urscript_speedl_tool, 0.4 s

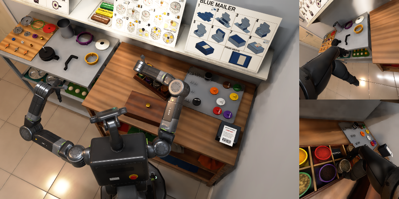R 13 1399 926, 0 100 0, 100 0 8, 51, tips 15 13 124, 24 79 126, 6 79 125, -10 43 56, -22 42 51. L -565 1243 761, 0 100 0, 11 0 -99, 96, tips 15 12 123, 21 -106 124, 4 -106 125, -13 -107 122, -28 -104 102. Base. Camera 1471, -2 87 49, 100 3 0

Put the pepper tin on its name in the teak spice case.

speedl(in_tool([-0.099, 0.167, -0.028, 0.00, 0.00, 0.02]), a=5) # right
rq_move(94) # right
set_thumb([0.000, 0.000, 0.000]) # right
set_index([0.002, 0.004, 0.000]) # right
set_middle([0.000, 0.004, 0.000]) # right
set_ring([0.001, -0.007, 0.015]) # right
set_little([0.001, -0.006, 0.018]) # right
speedl(in_tool([0.000, 0.000, 0.000, 0.00, 0.00, 0.00]), a=5) # left
rq_move(0) # left
set_thumb([0.000, 0.000, 0.000]) # left
set_index([0.000, 0.000, 0.000]) # left
set_middle([0.000, 0.000, 0.000]) # left
set_ring([0.000, 0.000, 0.000]) # left
set_little([0.000, 0.000, 0.000]) # left
set_base([0.000, 0.000, 0.000])
